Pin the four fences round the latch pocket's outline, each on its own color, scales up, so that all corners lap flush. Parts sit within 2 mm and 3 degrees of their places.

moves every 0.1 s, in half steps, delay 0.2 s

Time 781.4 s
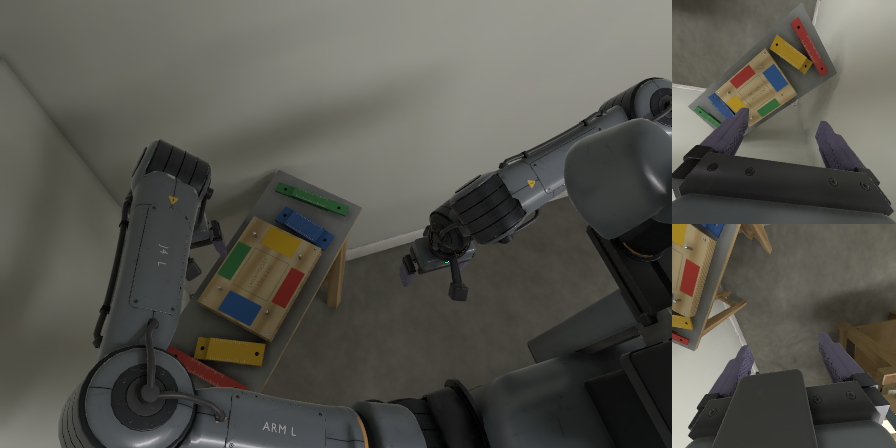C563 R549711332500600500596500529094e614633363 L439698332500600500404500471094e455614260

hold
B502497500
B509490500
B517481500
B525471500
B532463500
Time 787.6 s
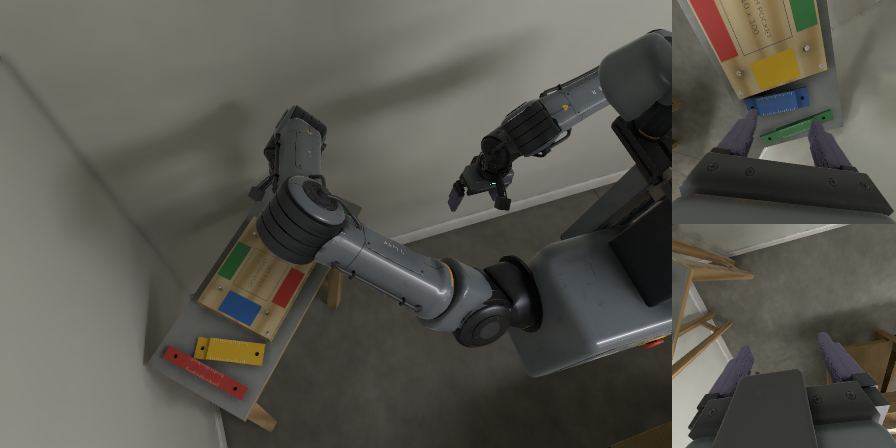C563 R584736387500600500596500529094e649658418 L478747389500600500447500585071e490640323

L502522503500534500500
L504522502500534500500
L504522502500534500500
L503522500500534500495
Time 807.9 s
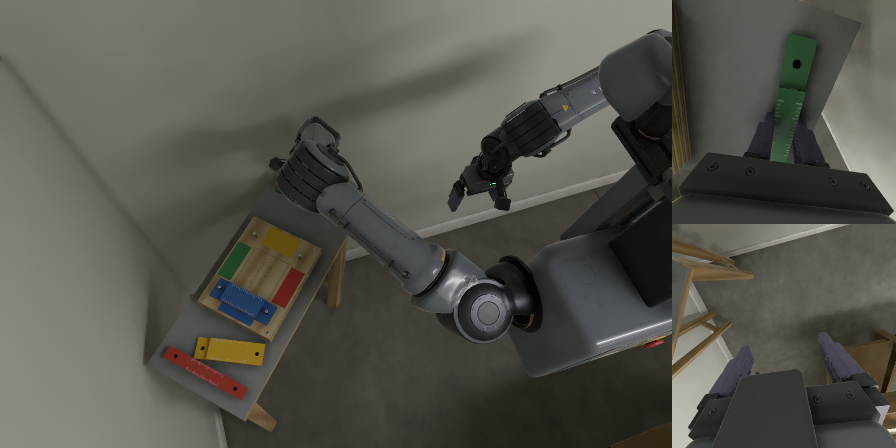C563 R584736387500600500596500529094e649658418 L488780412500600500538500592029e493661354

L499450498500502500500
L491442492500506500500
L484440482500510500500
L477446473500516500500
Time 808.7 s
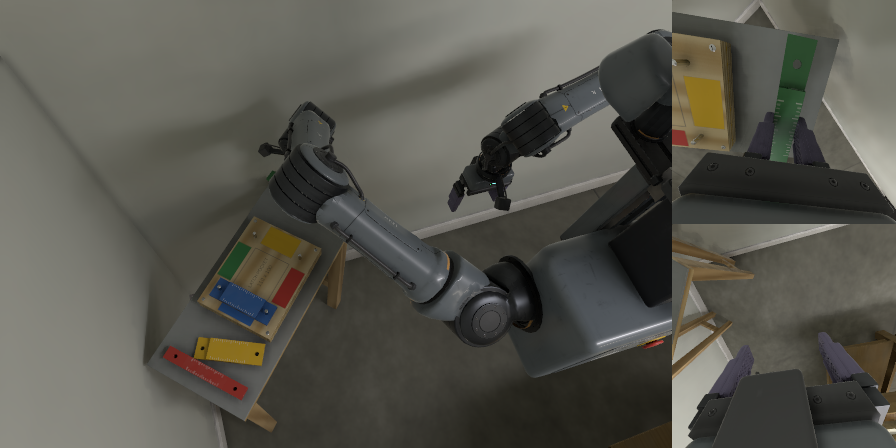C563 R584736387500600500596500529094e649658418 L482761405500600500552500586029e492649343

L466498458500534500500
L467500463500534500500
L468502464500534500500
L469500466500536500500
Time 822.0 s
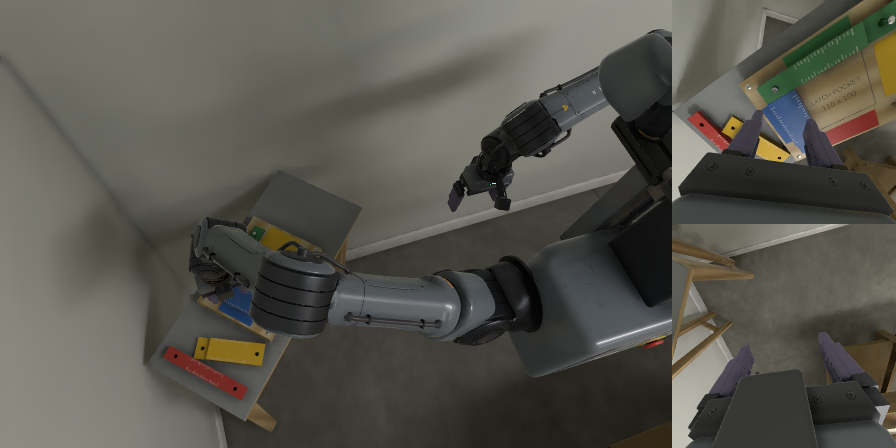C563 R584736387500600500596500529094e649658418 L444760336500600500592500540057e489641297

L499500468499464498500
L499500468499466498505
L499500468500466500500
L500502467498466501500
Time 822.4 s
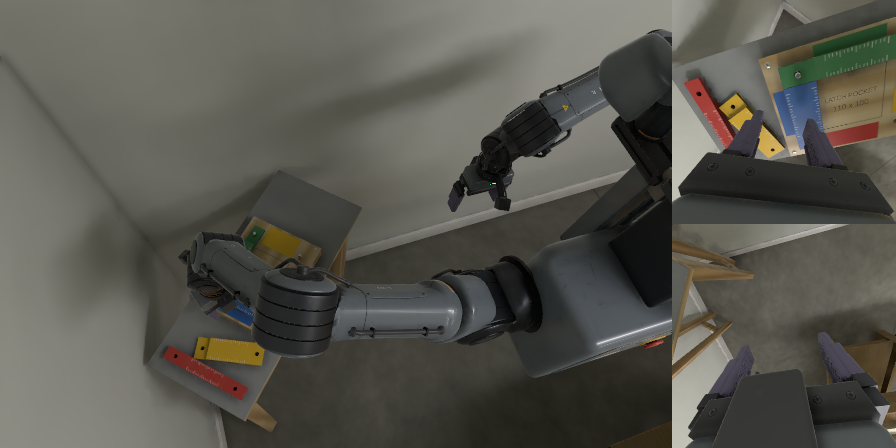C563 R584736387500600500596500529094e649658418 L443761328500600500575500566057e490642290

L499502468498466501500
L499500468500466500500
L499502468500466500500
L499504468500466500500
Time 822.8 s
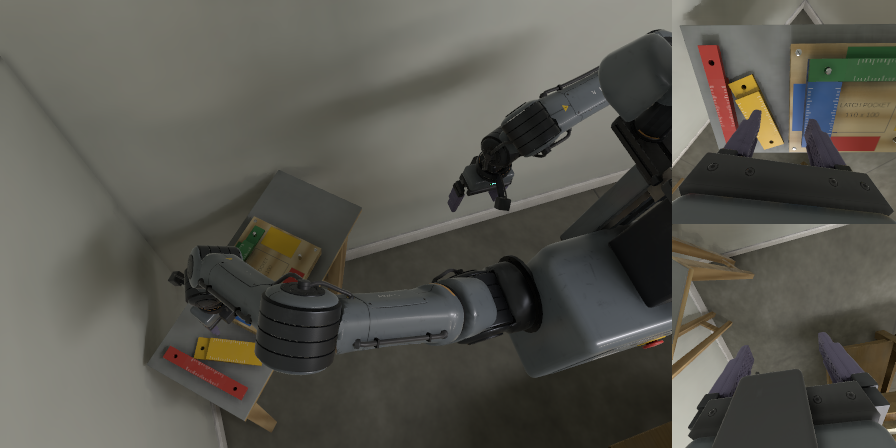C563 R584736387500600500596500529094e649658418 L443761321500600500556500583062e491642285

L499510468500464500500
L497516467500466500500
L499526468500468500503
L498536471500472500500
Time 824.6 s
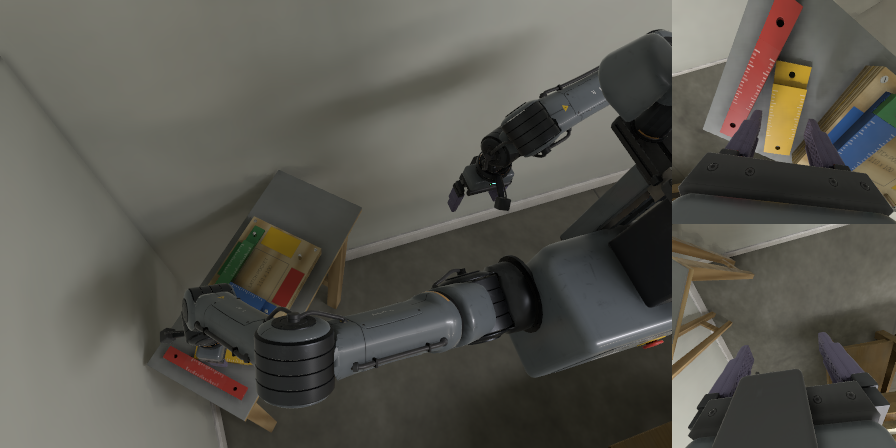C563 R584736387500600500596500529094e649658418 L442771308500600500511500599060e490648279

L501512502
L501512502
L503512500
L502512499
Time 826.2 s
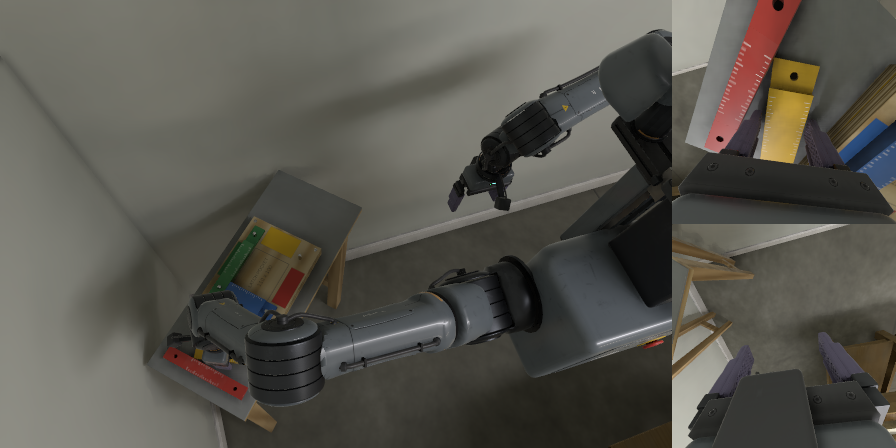C563 R584736387500600500596500529094e649658418 L443781308500600500511500599060e486655280

L500500500500500500460
L500500500500500500460
L500500500500500500460
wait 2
L500500500500500500460
L500500500500500500490
L500500500500500500490
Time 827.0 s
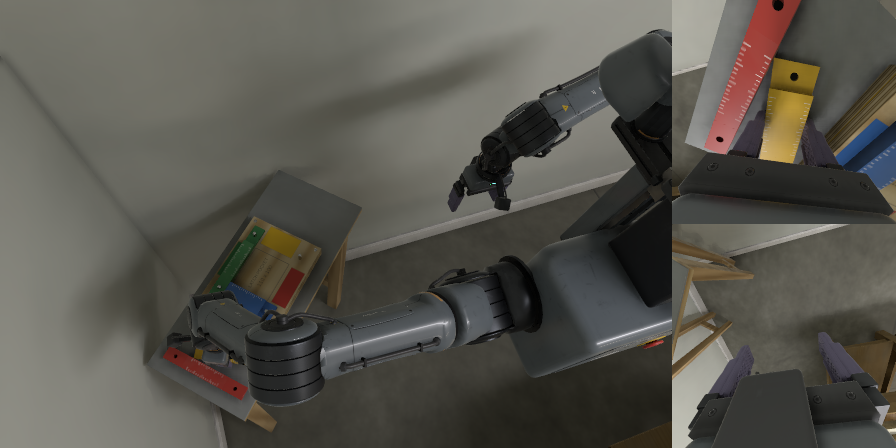C563 R584736387500600500596500529094e649658418 L443781308500600500511500599050e486655280

L500500500500500500490
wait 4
L501492502
L503480500
L502464503
L501450504500498500500
L499442506500496500500
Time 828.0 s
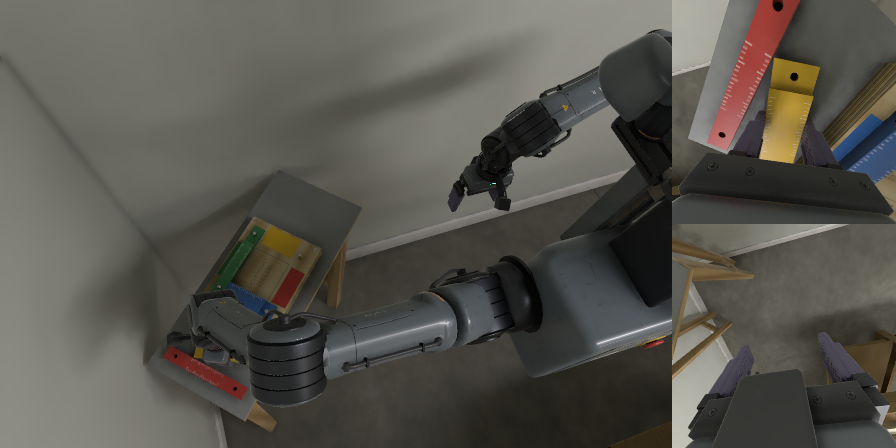C563 R584736387500600500596500529094e649658418 L444778308500600500511500599049e487653280

L499440506500494500500
L504446515500484500500
L511456524500474500500
L513468530500468500500
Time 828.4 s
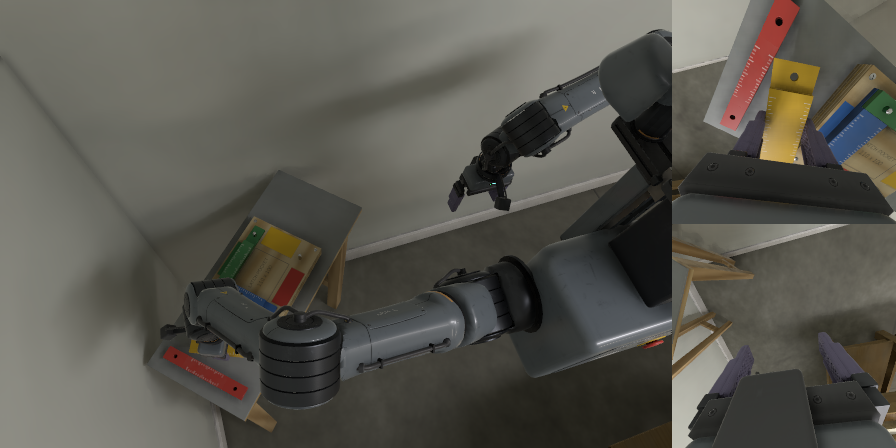C563 R584736387500600500596500529094e649658418 L444766309500600500507500600049e491646278

L514480532500464500500
L514490532499464498500
L514496532499464498500
L511498532500464500500
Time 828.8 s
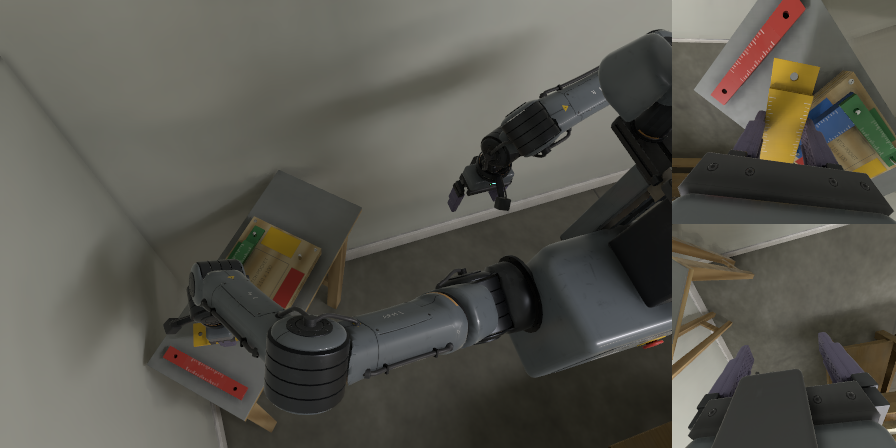C563 R584736387500600500596500529094e649658418 L447759316500600500481500598049e493643277

L511498532500464500500
L511500532500464500500
L510500530500466500500
L512500529500466500500
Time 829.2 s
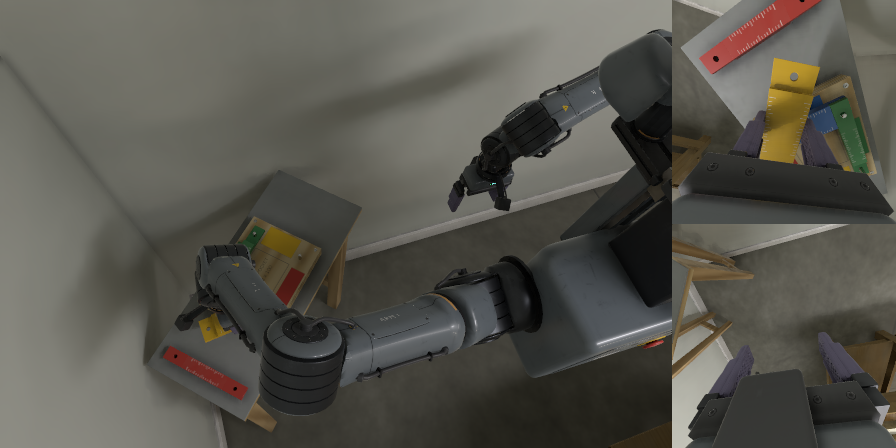C563 R584736387500600500596500529094e649658418 L449759323500600500455500589049e492646277

L512500529500464500500
L512498529500464500500
L512500526500464500500
L511500527500464500500
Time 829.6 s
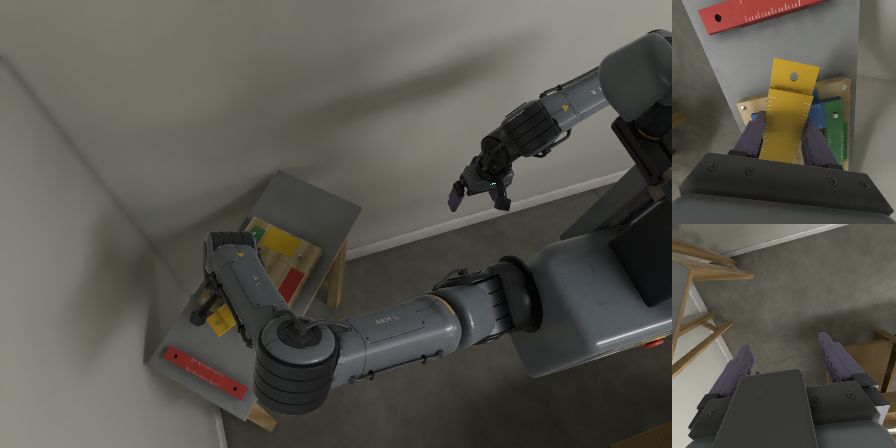C563 R584736387500600500596500529094e649658418 L452759329500600500433500574049e489649278

L512500529502466499500
L511500527500466500500
L511500527500464500500
L511500527500464500500
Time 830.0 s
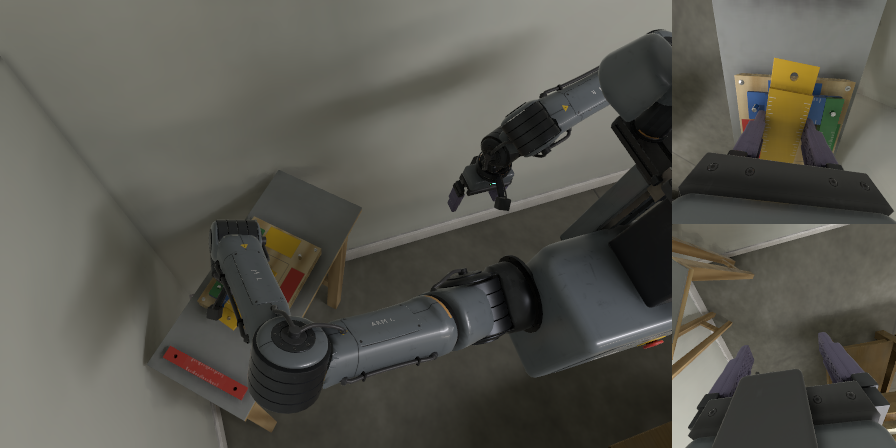C563 R584736387500600500596500529094e649658418 L454759335500600500415500553049e487653278

L511500527500464500500
L511500527500464500500
L511500527500464500500
L509500526500466500500
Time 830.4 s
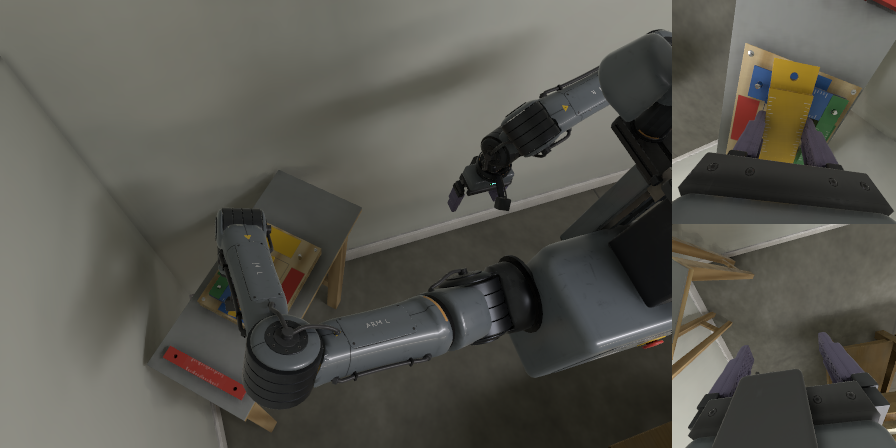C563 R584736387500600500596500529094e649658418 L457759341500600500404500528049e485658280

L509500526500466500500
L509500526500464500500
L509500526500464500500e491514514
L511500527500464500500e493504520
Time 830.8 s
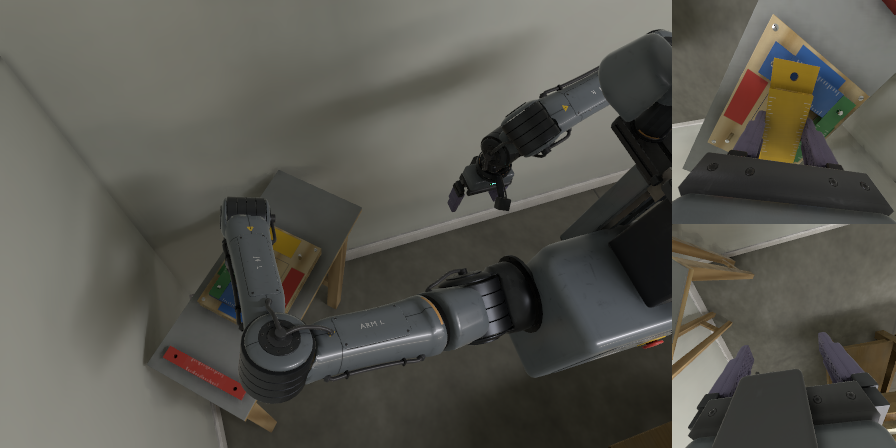C563 R584736387500600500596500529094e649658418 L459759348500600500400500497049e482664283

L511500527500464500500e493500520
L509500526500464500500e495500519
L509498526500464500500e495498519
L511500524502466499500e496498521
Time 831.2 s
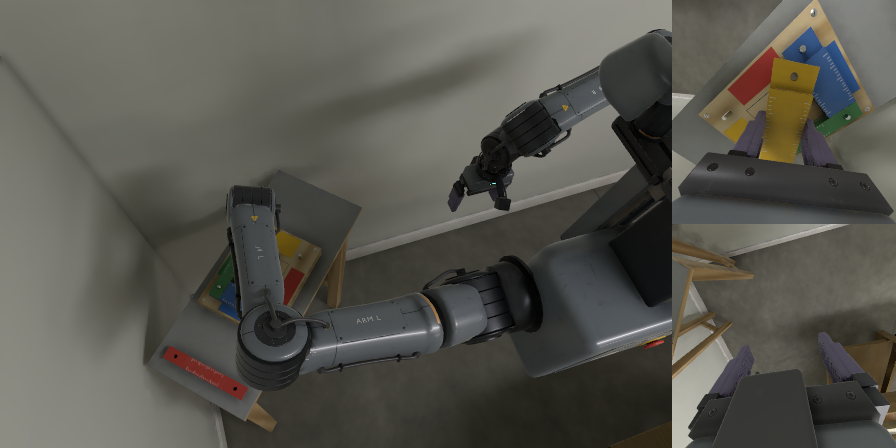C563 R584736387500600500596500529094e649658418 L461759353500600500404500473049e480665286

L512500526502466499500e497494520
L512500526500464500500e498492524
L512500529500464500500e499488528
L512500529500464500500e500484530
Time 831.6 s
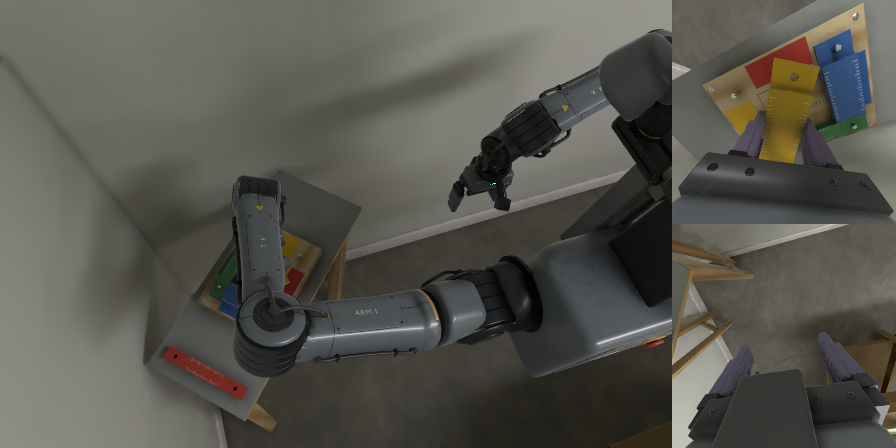C563 R584736387500600500596500529094e649658418 L464759358500600500414500448049e479664291

L511500527500464500500
L511502527500464500500
L511506527500466500500
L511514527500468500500
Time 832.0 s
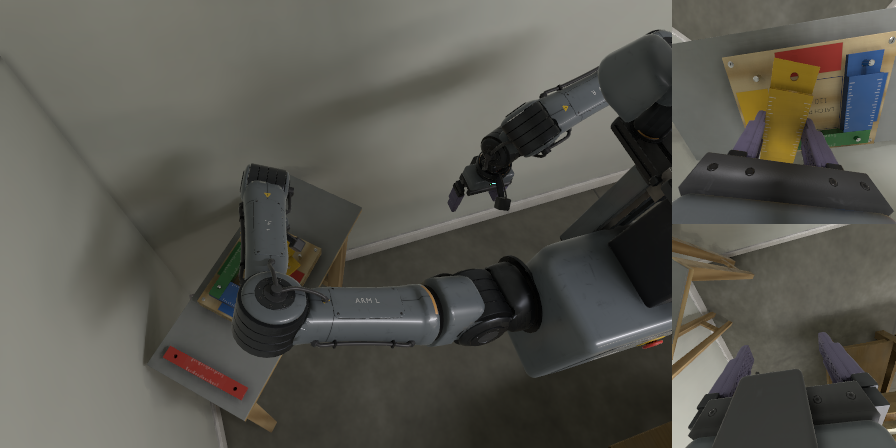C563 R584736387500600500596500529094e649658418 L466760365500600500432500427049e479662297

L508522524502472499500
L506520518503478500500
L507514512500484500500
L503508508500492500500
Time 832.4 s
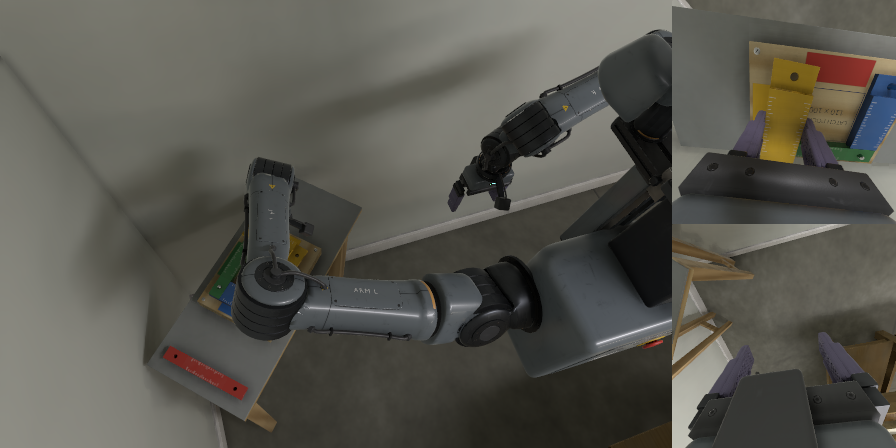C563 R584736387500600500596500529094e649658418 L468763370500600500450500413049e478663303

hold
hold
L500498500500500500500
hold
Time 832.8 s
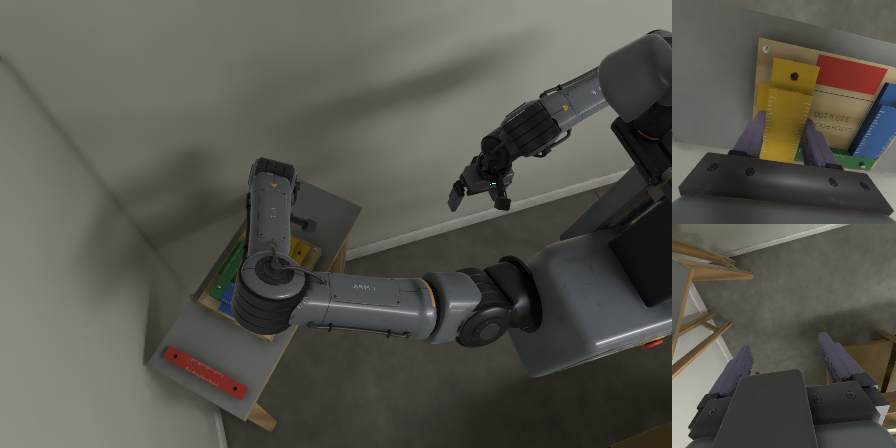C563 R584736387500600500596500529094e649658418 L469765371500600500455500411049e478663305

L500500500
L500502500
L498504501
hold
L500502500
L500504500
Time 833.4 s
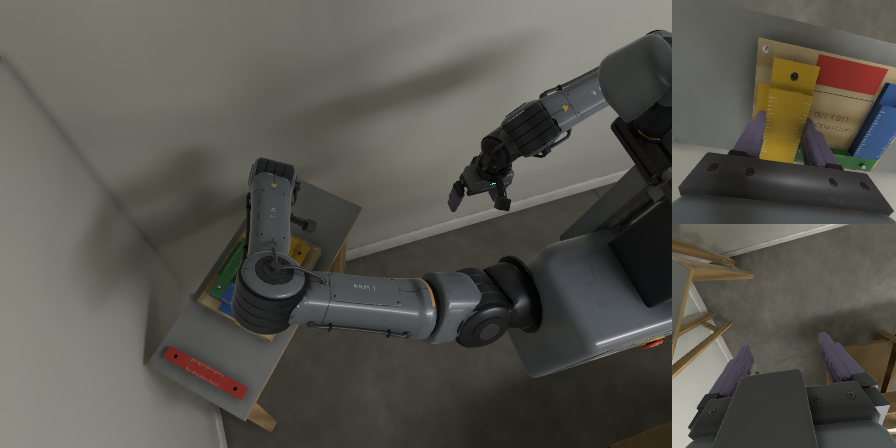C563 R584736387500600500596500529094e649658418 L469765371500600500455500411049e478663305

L500504500
L500504503
hold
L500504500
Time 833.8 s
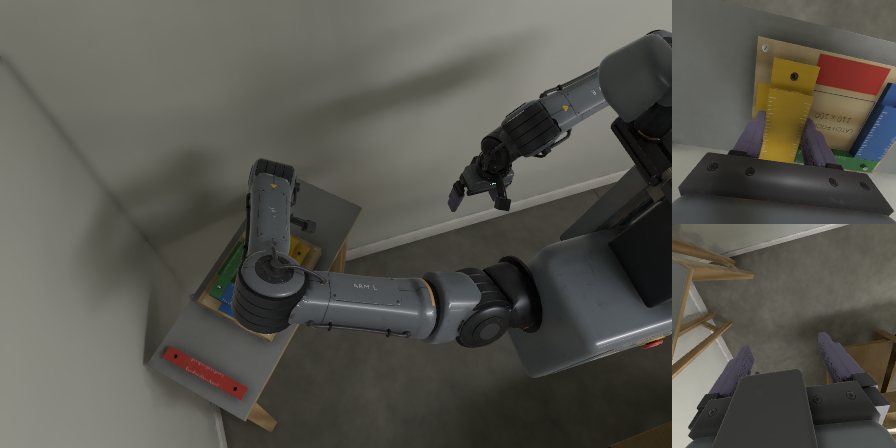C563 R584736387500600500596500529094e649658418 L469766371500600500455500411049e478664306

hold
L502504499
L500504500
L500504500
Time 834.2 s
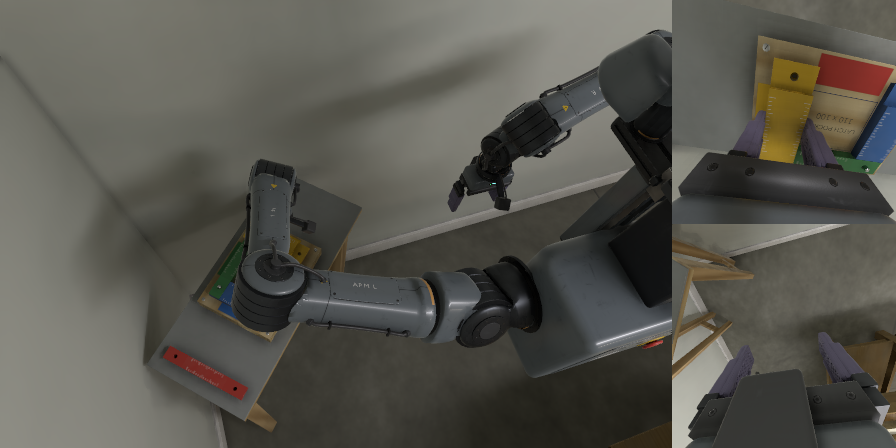C563 R584736387500600500596500529094e649658418 L469767372500600500455500411049e478664306

L500504500
L500504500
L500504500
L500504500
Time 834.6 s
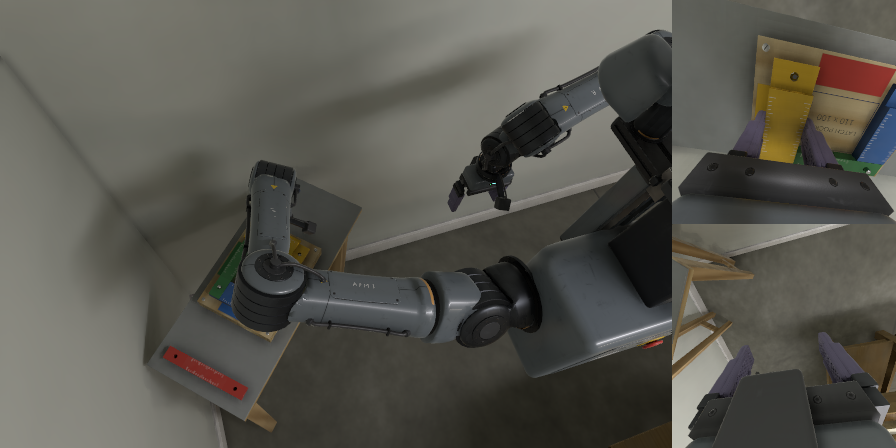C563 R584736387500600500596500529094e649658418 L469768372500600500455500411049e478664306

L500504500
L498502501
L498502501
L500502500
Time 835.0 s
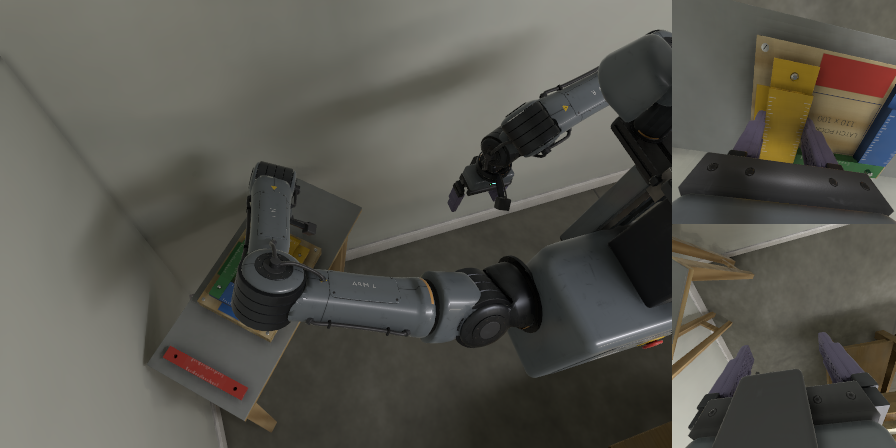C563 R584736387500600500596500529094e649658418 L469769372500600500455500411049e478664307

L500502500
L500504500
L500504500
L500504500
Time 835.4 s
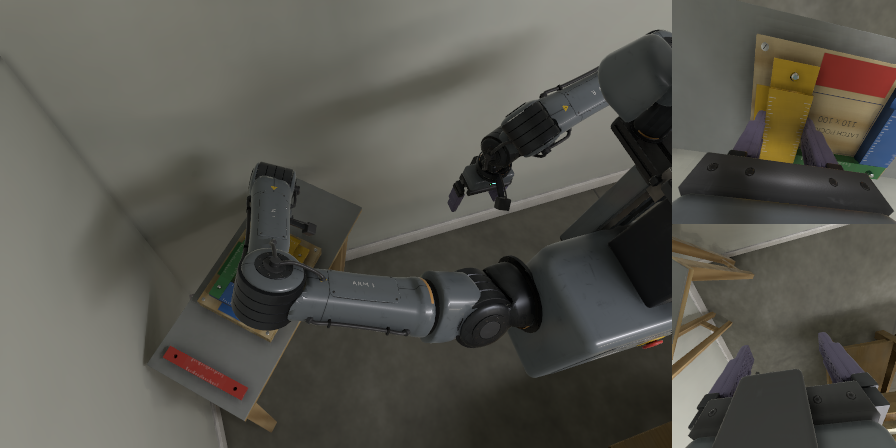C563 R584736387500600500596500529094e649658418 L469769372500600500455500411049e478664307

L500504500
L500504500
L500504500
L500504500
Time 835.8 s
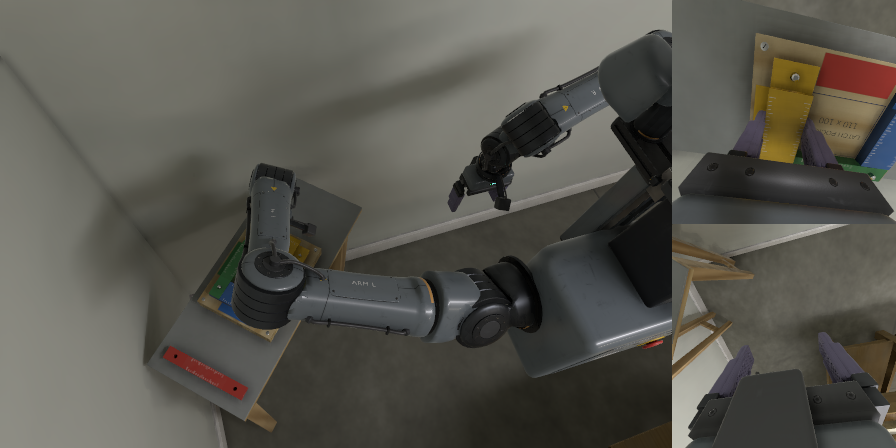C563 R584736387500600500596500529094e649658418 L469770372500600500455500411049e478665307

hold
L500502500
L500504500
L500504500
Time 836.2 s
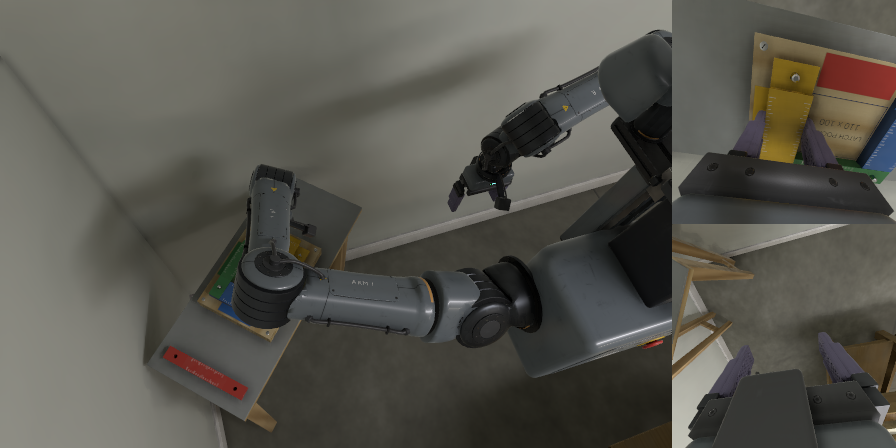C563 R584736387500600500596500529094e649658418 L469771372500600500455500411049e478665308

L500504500
L500504500
L499506498
hold
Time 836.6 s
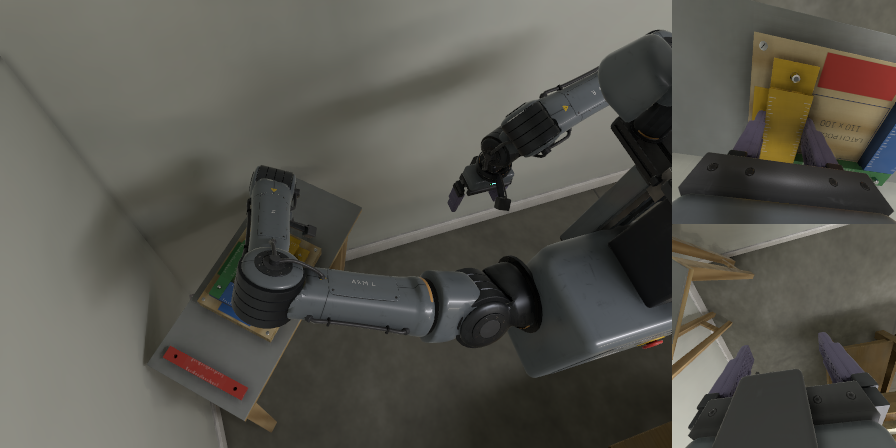C563 R584736387500600500596500529094e649658418 L469772372500600500455500411049e477665308

L500500500500500500500
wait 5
L500500500500500500514
L500500500500500500513
hold
hold
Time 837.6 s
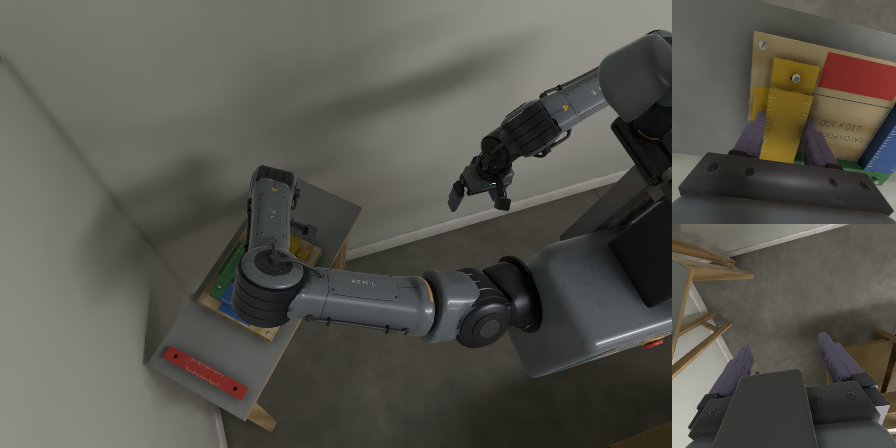C563 R584736387500600500596500529094e649658418 L469772372500600500455500411049e478665308

hold
hold
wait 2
L499486498
L498472497
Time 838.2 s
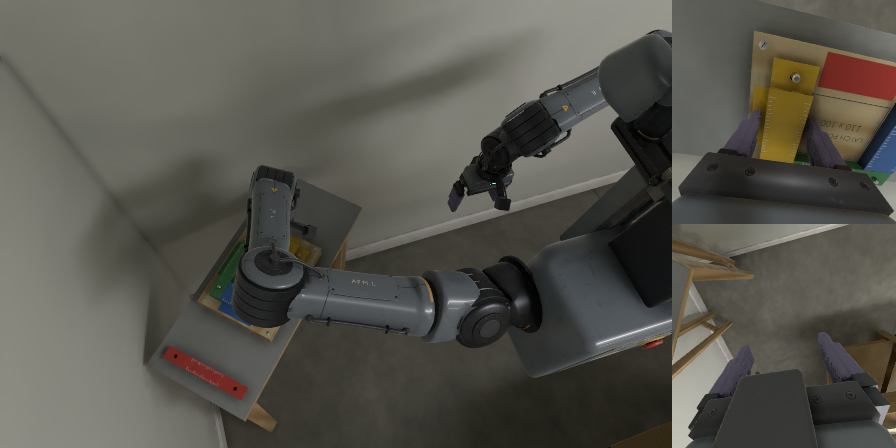C563 R584736387500600500596500529094e649658418 L469772372500600500455500411062e478665308

L496456495
L493448488
L484454469
L476468448e504508442
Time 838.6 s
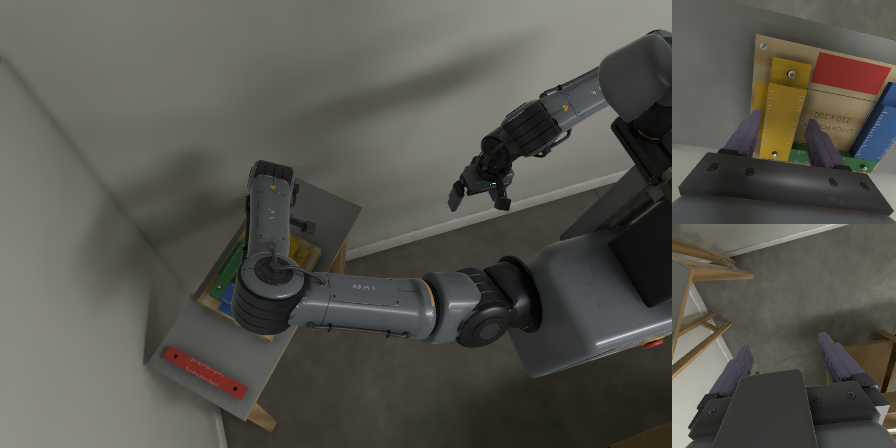C563 R584736387500600500596500529094e649658418 L468763370500600500455500411062e478664303

L473482438e510488447
L469492433499500498503e518466454
L467498430
L465500428498500501496
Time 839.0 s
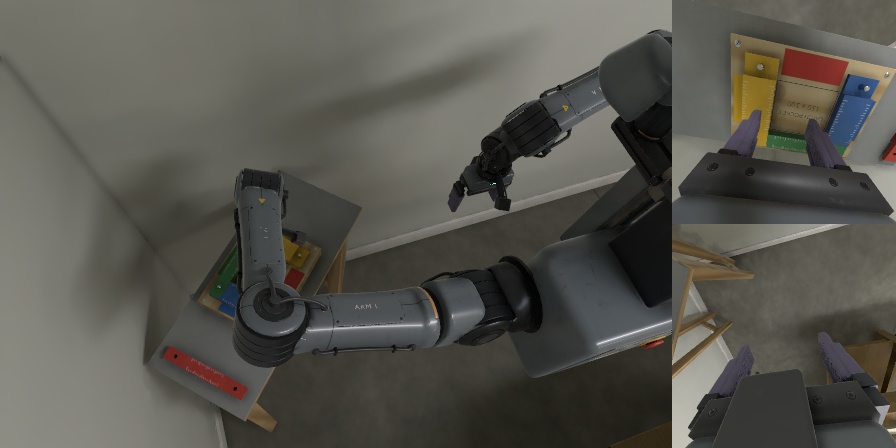C563 R584736387500600500596500529094e649658418 L462759358500600500455500411062e480661292

L465502428
L465504428500498500492
L464504429
L464502429500500500492
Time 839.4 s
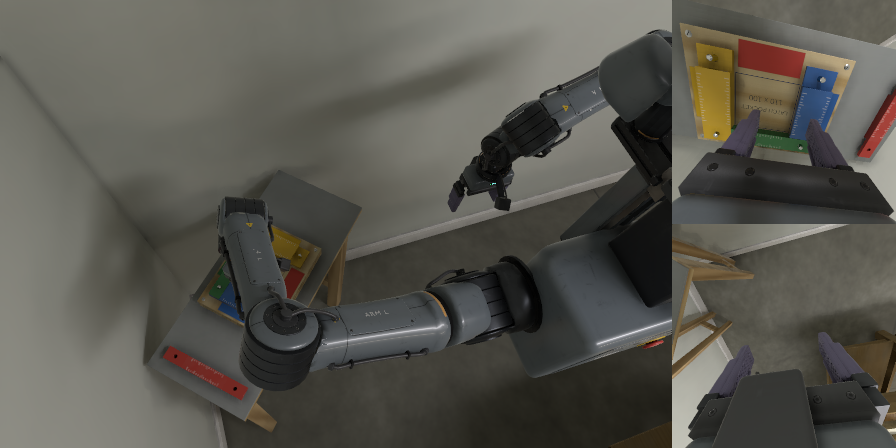C563 R584736387500600500596500529094e649658418 L455759344500600500455500411065e484656285

L465502428
L467502427
L468502429
L467502430500500500496
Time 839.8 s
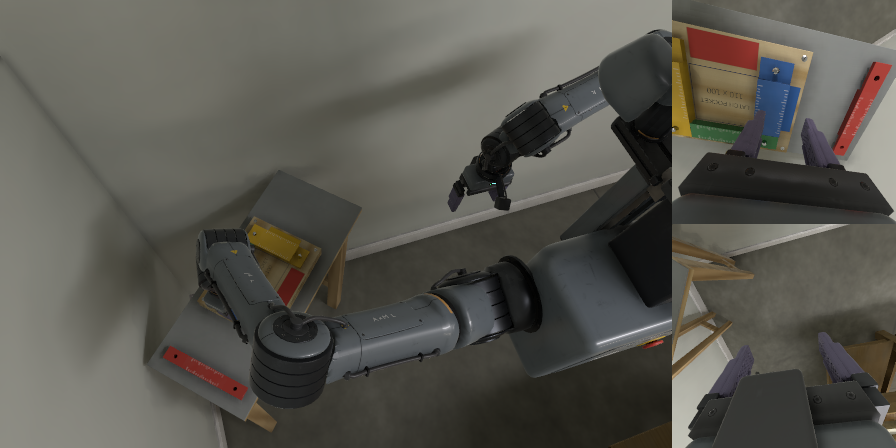C563 R584736387500600500596500529094e649658418 L447760326500600500456500410052e489650278

L466502433
L466502433
L469514436
L470530437498500501497e497508500
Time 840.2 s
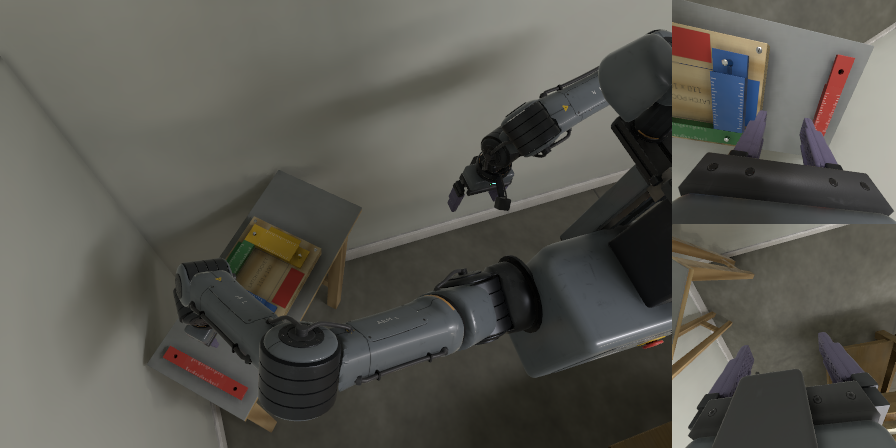C563 R584736387500600500596500529094e649658418 L439760311501600500456500410048e491648275

L475540444
L478540451
L482532463
L488524474
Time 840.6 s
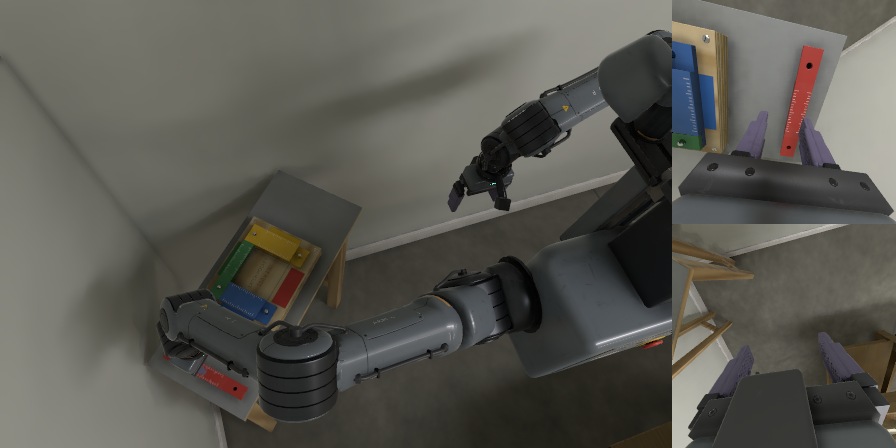C563 R584736387500600500596500529094e649658418 L434767300500600500456500410045e490650275

L493514488
L496506495501500502503
hold
hold
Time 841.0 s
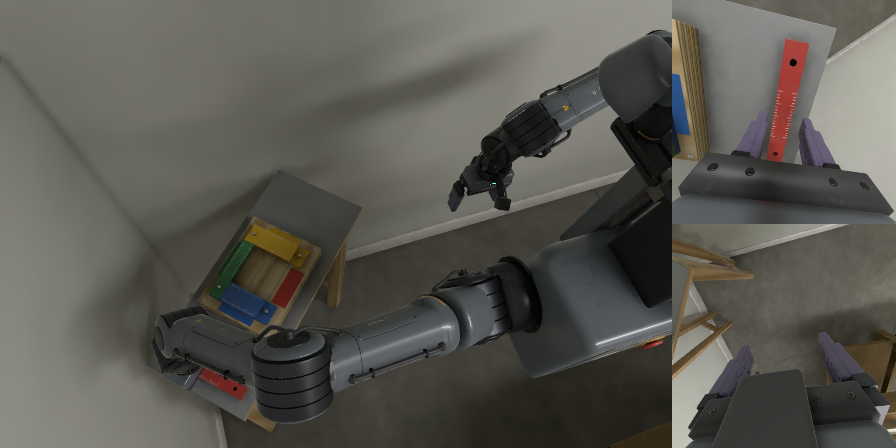C563 R584736387500600500596500529094e649658418 L432771295500600500456500410045e489654275

L502500499500500500496
hold
L500500500
L500498500500498500506
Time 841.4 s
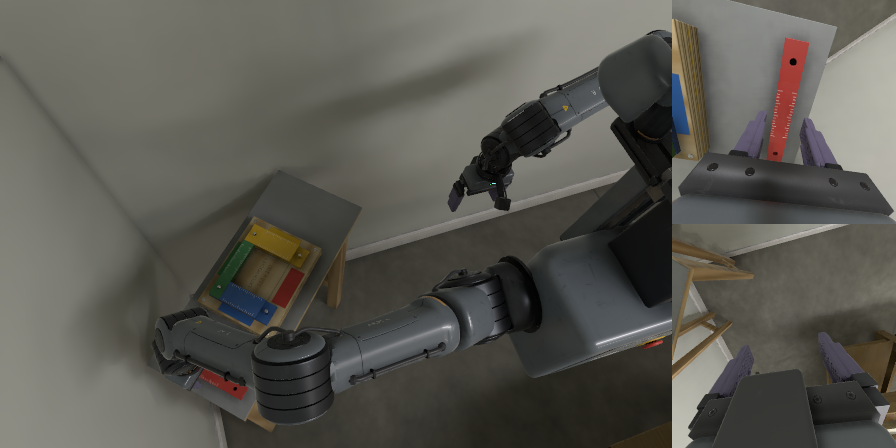C563 R584736387500600500596500529094e649658418 L432771295500600500455500410048e489654275

hold
L500500500
L500506500
L501510502
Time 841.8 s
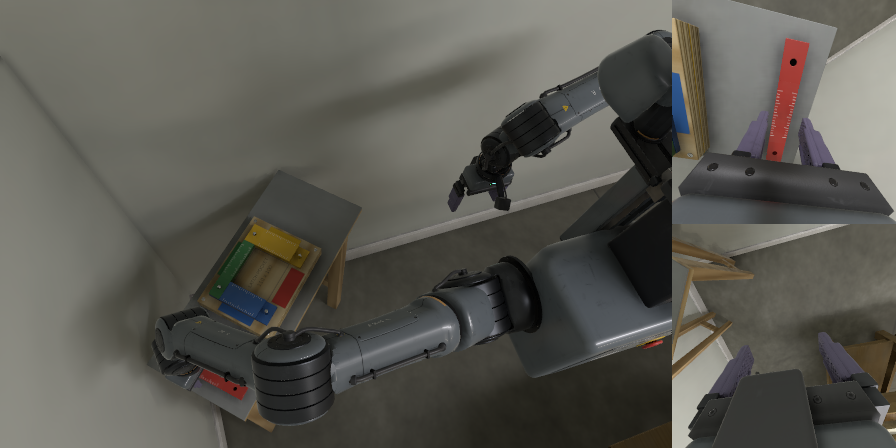C563 R584736387500600500596500529094e649658418 L432771295500600500456500410044e489653275

L501512502
L501512502
L501510502
L500510500
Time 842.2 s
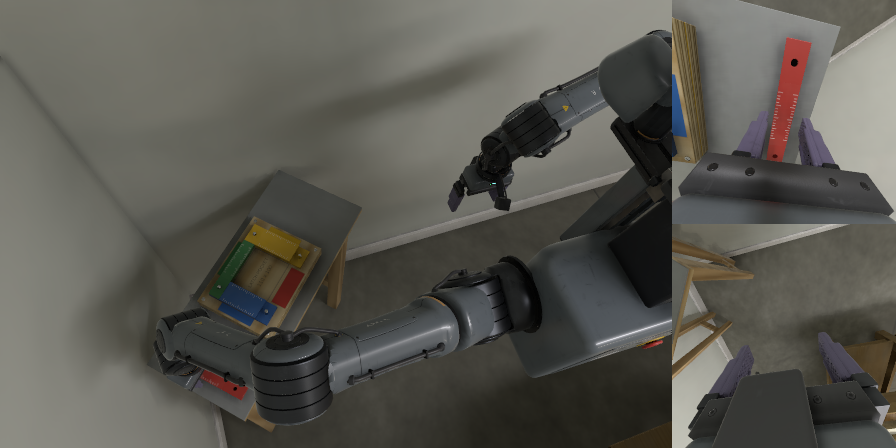C563 R584736387500600500596500529094e649658418 L432773295500600500456500410044e488655275

L502512499
L500512500
L500512500
L500510500
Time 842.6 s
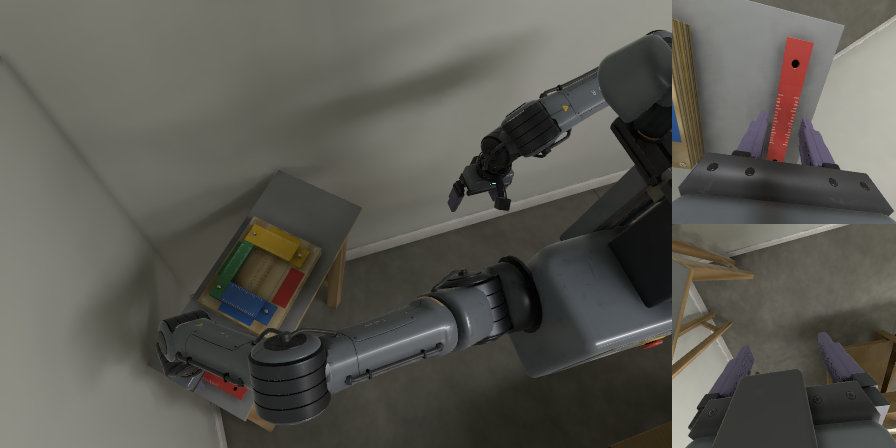C563 R584736387500600500596500529094e649658418 L432776295500600500456500410044e488656275

L500510500
L500512500
L500512500
L500510500
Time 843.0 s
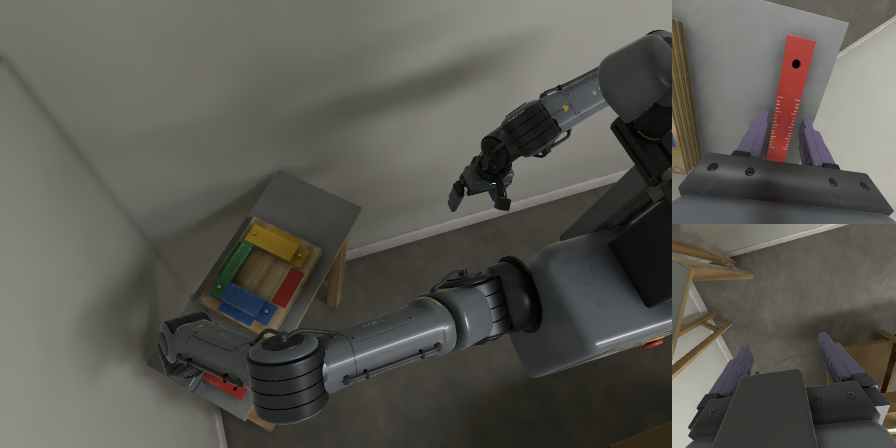C563 R584736387500600500596500529094e649658418 L432779295500600500456500410044e487658275

L500510500
L500512500
hold
hold
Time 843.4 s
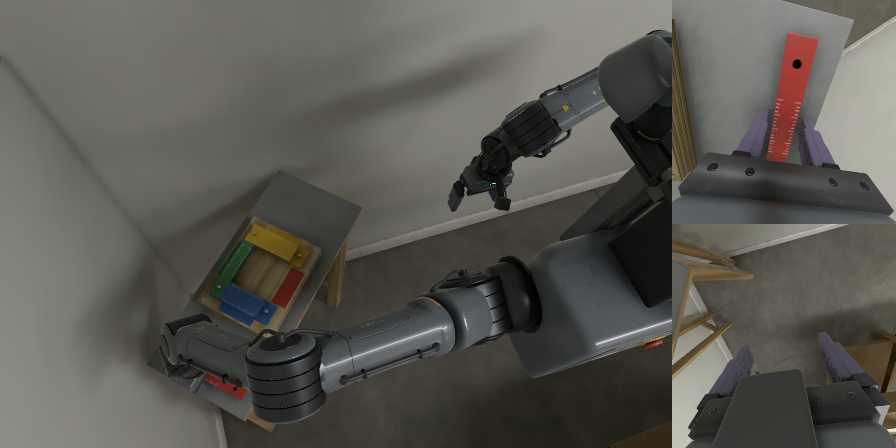C563 R584736387500600500596500529094e649658418 L432781295500600500456500410044e486660275

L500500500
hold
L500500500499500498460
L500500500499500498460
L500500500500500500460
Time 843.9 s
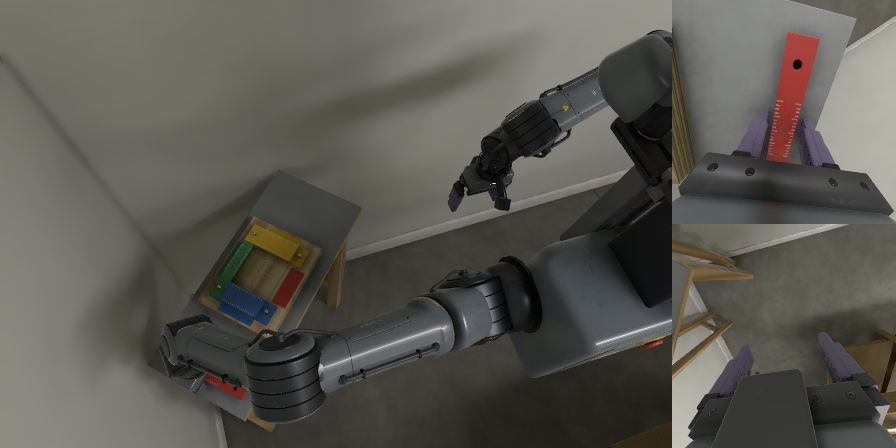C563 R584736387500600500596500529094e649658418 L432781295500600500456500410044e486660275

L500500500500500500461
hold
L500500500
hold
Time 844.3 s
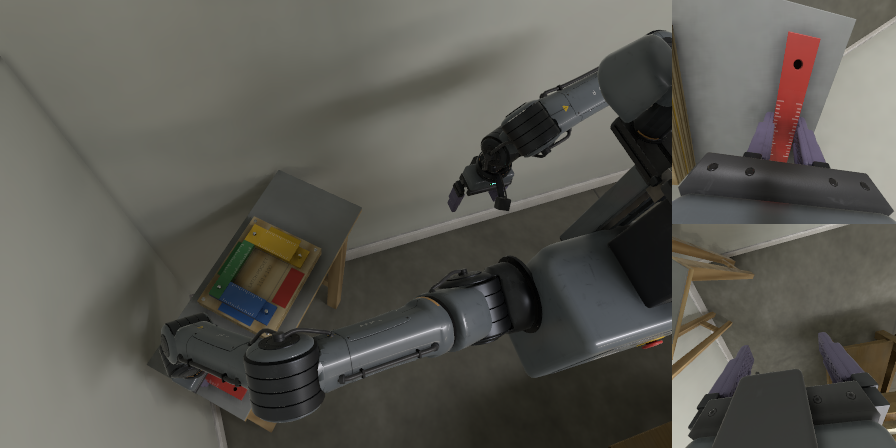C563 R584736387500600500596500529094e649658418 L432781295500600500456500410029e486660276

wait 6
L499490498
L499476498
L500462500
L502452503
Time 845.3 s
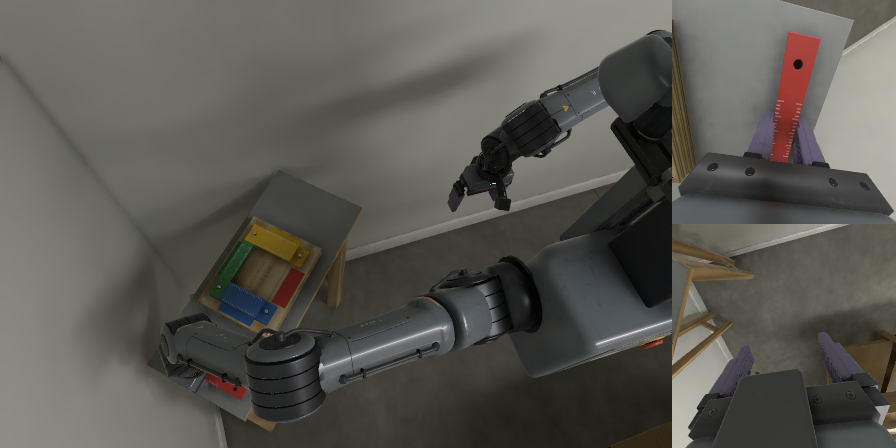C563 R584736387500600500596500529094e649658418 L432779295500600500456500410029e486658275

L506442508500504500500
L511438514500508500500
L520444523500514500500
L527452532500520500500
